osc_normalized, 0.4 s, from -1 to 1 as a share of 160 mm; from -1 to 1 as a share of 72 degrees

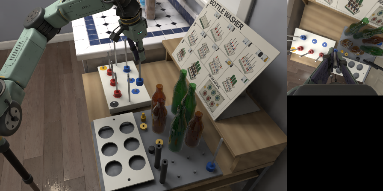R 713 124 1083, 22 4 -97, 34 -94 4, 6. Base. Camera 527 -566 1582, 20 68 -70, 96 -27 1

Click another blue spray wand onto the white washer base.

[-0.036, 0.666, -0.292, 0.028, -0.014, 0.007, 1.00, 0.000, 0.000, 0.000]
